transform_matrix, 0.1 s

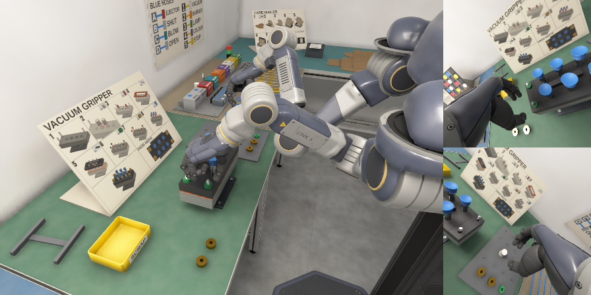R 490 -248 993, 1 0 -100, 98 21 1, 32, tips 15 23 124, 24 70 125, 7 70 126, -10 40 66, -21 39 60. L 447 114 967, 0 0 -100, -97 -23 0, 36, tips 15 -22 124, 24 -72 125, 6 -72 125, -10 -40 66, -22 -39 59. Base. Camera 210 572 1411, 32 -75 -57, -92 -40 0
right matrix: -0.205 0.979 0.005 0.490 0.979 0.205 0.001 -0.248 0.000 0.005 -1.000 0.993; gripper: 0.032; thumb: 0.015 0.023 0.124; index: 0.024 0.070 0.125; middle: 0.007 0.070 0.126; ring: -0.010 0.040 0.066; little: -0.021 0.039 0.060
left matrix: 0.234 -0.972 -0.003 0.447 -0.972 -0.234 0.000 0.114 -0.001 0.003 -1.000 0.967; gripper: 0.036; thumb: 0.015 -0.022 0.124; index: 0.024 -0.072 0.125; middle: 0.006 -0.072 0.125; ring: -0.010 -0.040 0.066; little: -0.022 -0.039 0.059
base: 0.000 0.000 0.000

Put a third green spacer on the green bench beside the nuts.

right matrix: -0.205 0.979 0.005 0.490 0.979 0.206 0.000 -0.248 -0.001 0.005 -1.000 0.993; thumb: 0.015 0.024 0.124; middle: 0.007 0.071 0.126; ring: -0.010 0.040 0.065
left matrix: 0.260 -0.966 -0.004 0.450 -0.966 -0.260 0.001 0.101 -0.002 0.004 -1.000 0.962; thumb: 0.015 -0.021 0.124; ring: -0.010 -0.040 0.065; little: -0.021 -0.039 0.059
